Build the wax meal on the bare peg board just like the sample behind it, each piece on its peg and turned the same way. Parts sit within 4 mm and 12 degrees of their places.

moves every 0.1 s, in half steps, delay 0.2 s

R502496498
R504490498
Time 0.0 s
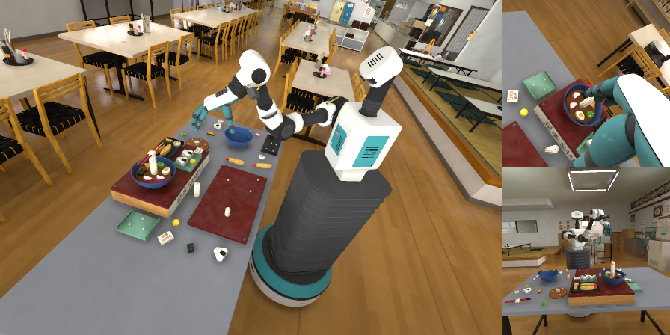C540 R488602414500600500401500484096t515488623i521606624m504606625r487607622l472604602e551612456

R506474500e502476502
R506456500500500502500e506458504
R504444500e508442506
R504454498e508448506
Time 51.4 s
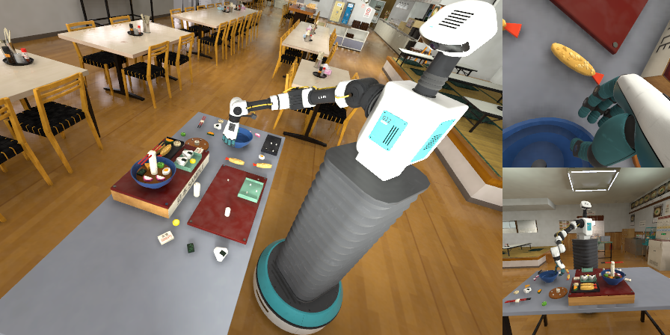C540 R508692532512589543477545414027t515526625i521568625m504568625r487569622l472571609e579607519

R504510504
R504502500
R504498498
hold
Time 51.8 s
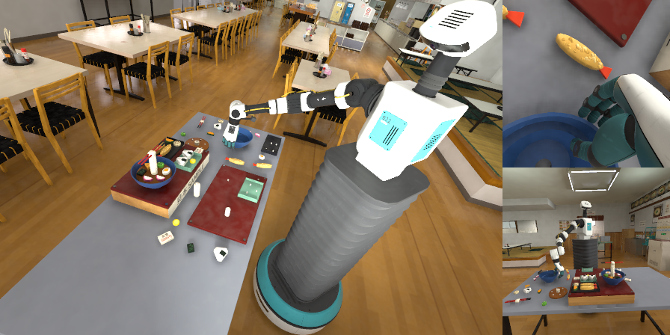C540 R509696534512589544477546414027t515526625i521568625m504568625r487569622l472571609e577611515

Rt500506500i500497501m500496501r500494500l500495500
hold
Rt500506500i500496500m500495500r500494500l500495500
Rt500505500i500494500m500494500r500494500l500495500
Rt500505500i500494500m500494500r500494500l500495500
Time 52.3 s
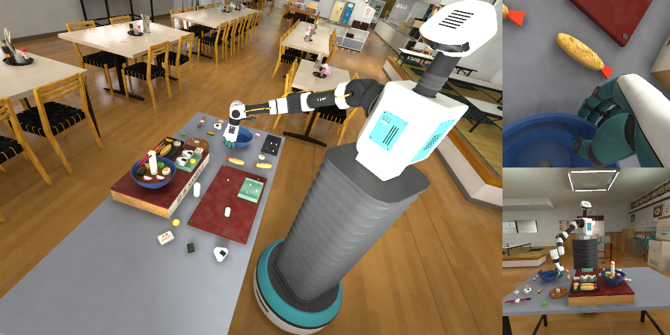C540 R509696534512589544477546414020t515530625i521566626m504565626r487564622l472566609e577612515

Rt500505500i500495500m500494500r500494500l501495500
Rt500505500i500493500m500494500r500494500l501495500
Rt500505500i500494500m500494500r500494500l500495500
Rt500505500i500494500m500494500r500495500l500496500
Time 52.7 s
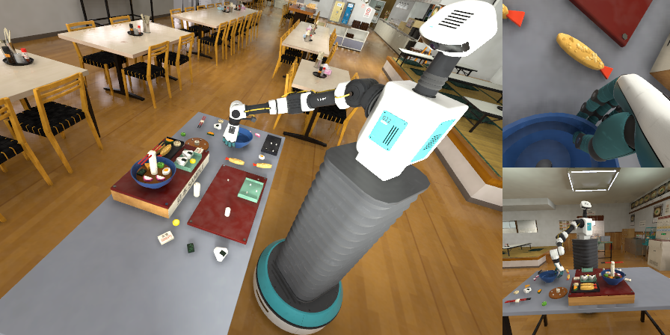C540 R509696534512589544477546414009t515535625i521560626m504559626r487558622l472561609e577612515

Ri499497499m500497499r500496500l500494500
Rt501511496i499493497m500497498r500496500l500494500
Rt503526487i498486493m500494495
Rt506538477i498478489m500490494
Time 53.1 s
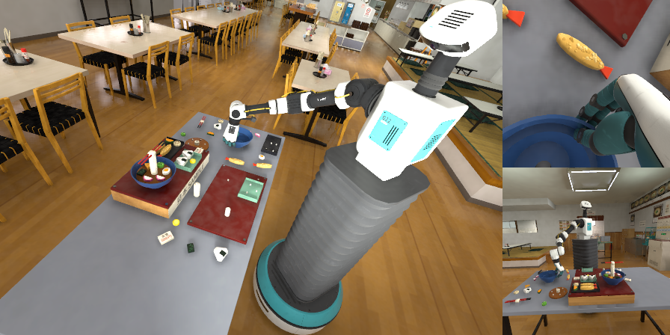C540 R509696534512589544477546414000t515539625i521555626m504553626r487551622l472554609e577612515

hold
Ri499477489m501489495r501495497l500499500
hold
Rt505534479
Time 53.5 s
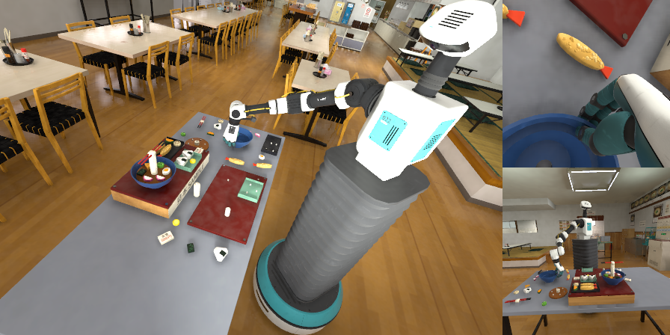C540 R509696534512589544477545414000t515543623i522554625m503553625r487549622l472551609e577612515

hold
R502490494
R501478488500502500500
R497466478500506500500
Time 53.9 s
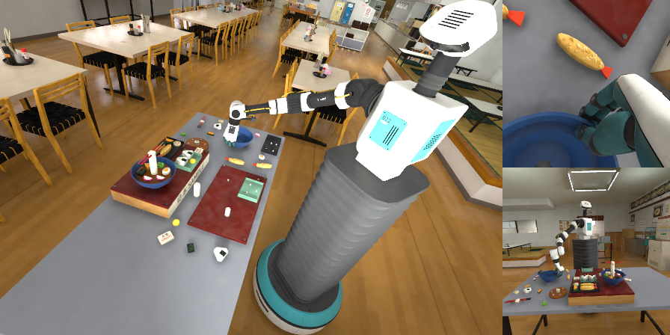C540 R509696534512589544477545414000t515543623i521554626m504553625r487548621l472550609e577612515

R494458462502512500500
R491454439502520500500
R486452417502528498500
R485456405502534498500
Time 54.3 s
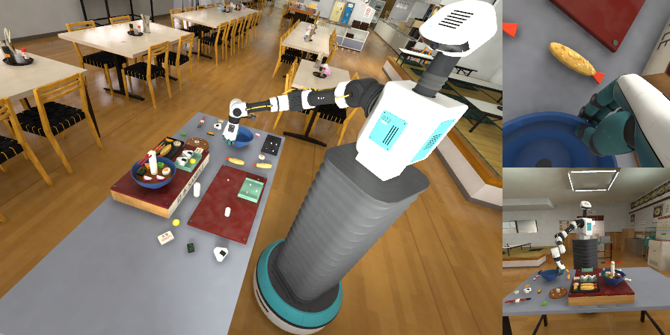C540 R508692530513589543474545415000t516543623i521554626m504552625r487547621l472550609e579608519

R483460399502536498500
R483464399502538500500
R483468397502540500500
R483470397502540498500
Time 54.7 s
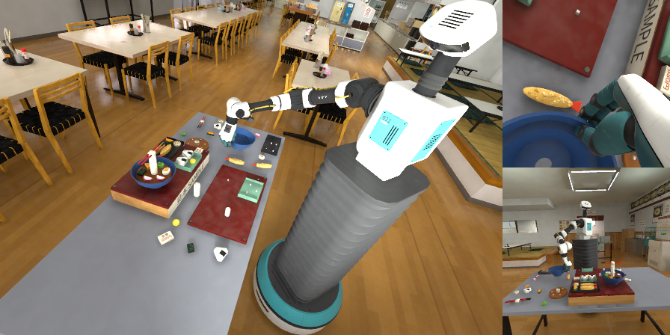C540 R505684513523589540457546423000t516543623i521554626m504552625r487547621l472550609e579608519

R483472397502540498500
R483474397502540498500
R483478395502540498500
R483478397502540498500t504535480i498476488
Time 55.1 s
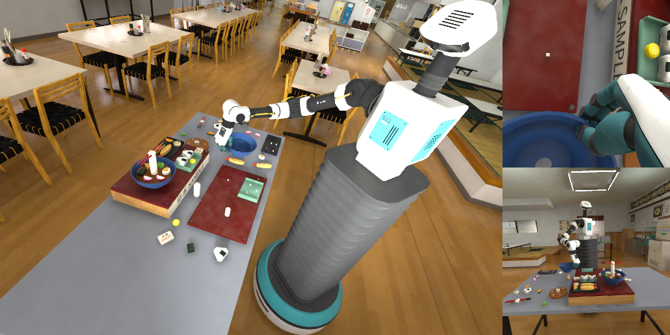C540 R502677489535588532435547440000t516543623i521554626m504552625r487547621l472550609e576621506

R483480397502540498500
R485480397502540498500
R485484397502540496500
R485484399502540498500
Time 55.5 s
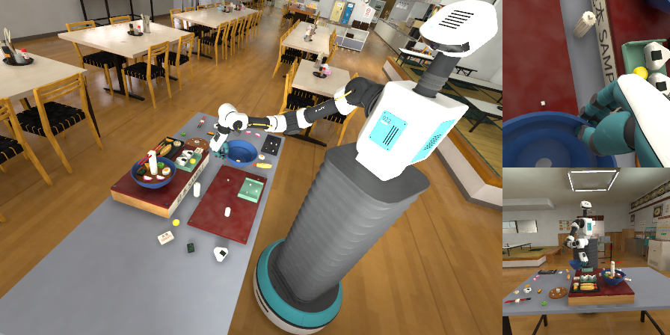C540 R498674469543587521422548461000t516543623i521554626m504552625r488547621l472550609e572630486

R485486399500538498500
R487488401500538498500
R487490401500540498500
R487492401502540498500
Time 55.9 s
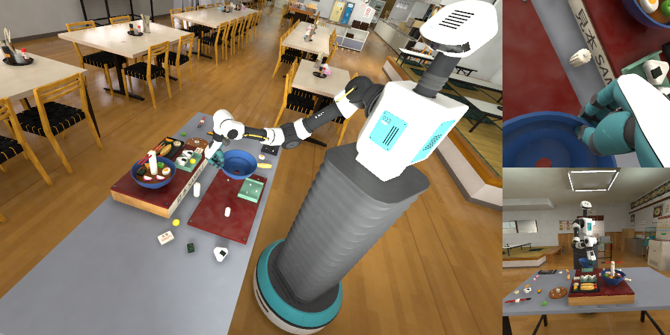C540 R495672451548587510415550481000t516543623i521554626m504552625r488546621l472550609e568633470

R487494401502540498500
R489500405500536498500t503535479r501499500
R491506413500534498500
R493514436500526498500
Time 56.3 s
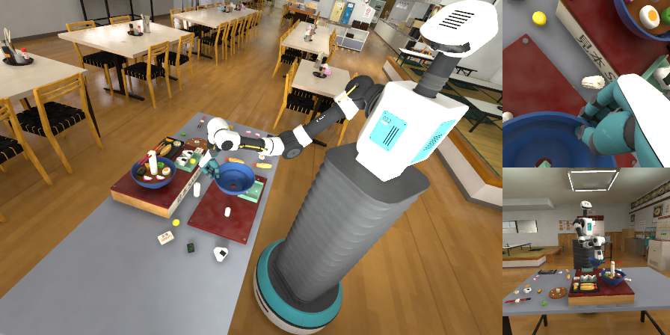C540 R492671428551586495414551508000t516543623i521554626m504552625r488546620l472550609e564630446

R496524458500518500500
R499528480
R502522492
R502510500
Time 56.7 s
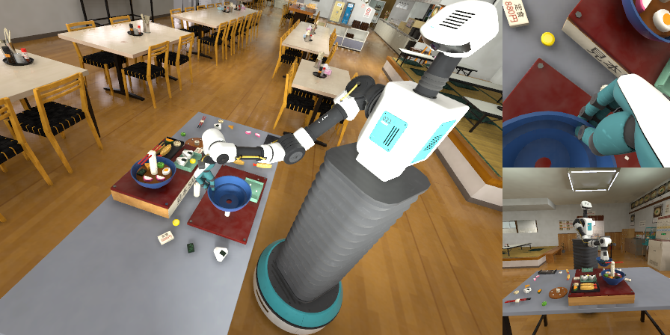C540 R490676416550586487417552522000t515543623i521554626m504552625r488547621l472550609e564627438

R504502500
hold
hold
hold
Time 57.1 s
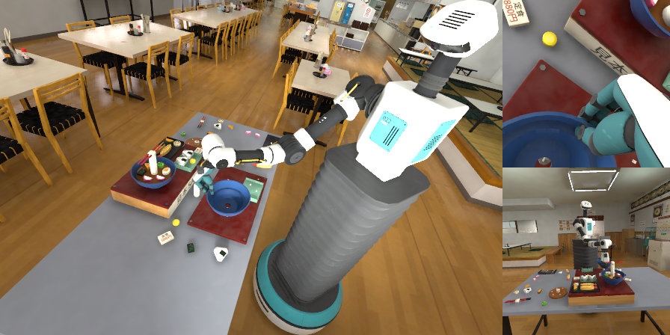C540 R490678415550586487417552522000t515543623i521554626m504552625r488547621l472550609e564627438

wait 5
R502496502
hold
hold
hold
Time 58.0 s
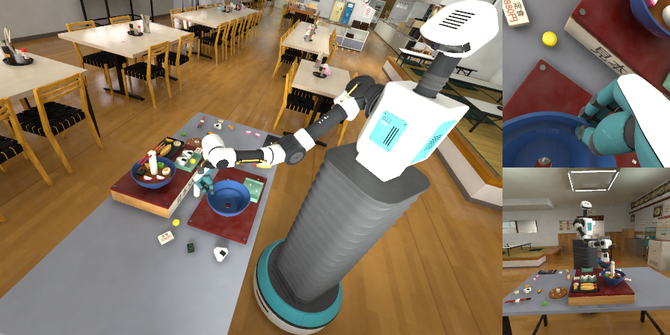C540 R490678415550586487417552522000t515543623i521554626m504552625r488547621l472550609e564627438

R504496500498502500500
R506498502
R508500504496500502500
R508502504494500504500
R510504507494500504500
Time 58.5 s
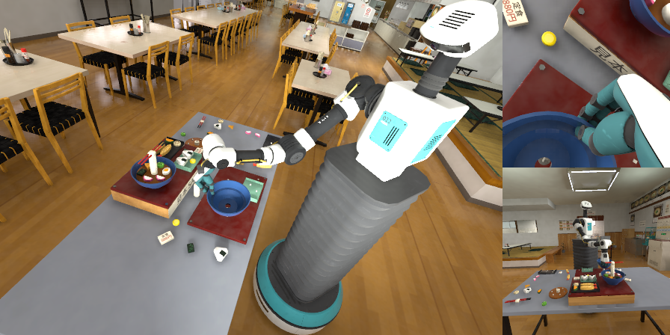C540 R490679416550586486417552522000t515543623i521554626m504552625r488547621l472550609e564628439

R510506507496500504500
R508506504496500502500
R504508502
R502506500
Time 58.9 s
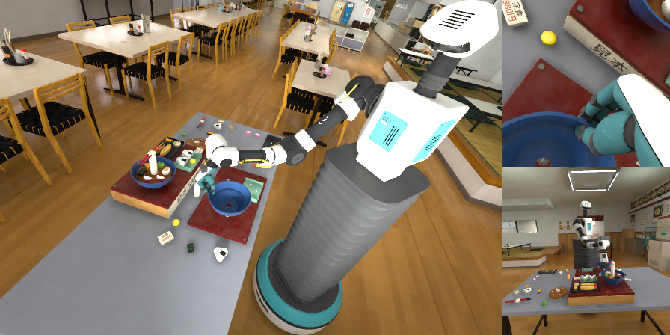C540 R491680417547587483416550521000t515543623i521554626m504552625r488547621l472550609e567631442

R502508500
R502508500
R502508500
R502506498
